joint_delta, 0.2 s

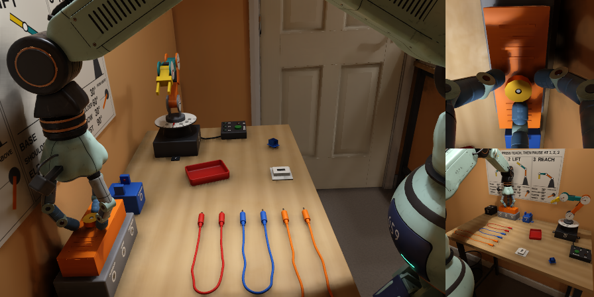R joints -5 44 67 -1 61 37, 608 56 105, 0 0 -100, 85 -53 0, 35, tips 0 -25 147, 22 13 146, -22 13 147. Torso joints 265. Base. Camera 371 509 433, 3 -90 -43, -100 0 -6

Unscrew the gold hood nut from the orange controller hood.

R500500500500500498491t500505500i496498500m505497500 B500500500
